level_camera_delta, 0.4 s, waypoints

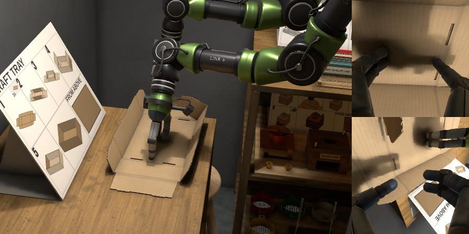R -7 732 1497, -20 76 -62, -13 -65 -75, 40, tips 0 -29 130, 12 28 131, -12 28 131. L -6 803 1300, -4 100 1, -22 1 -98, 79, tips 0 49 146, 12 -47 147, -12 -47 147. Camera 1642, 3 48 87, 100 -6 0

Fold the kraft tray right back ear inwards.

R424518520501500500499t500500500i500500500m500500500 L504509498499501500497t500499500i500502501m500500500
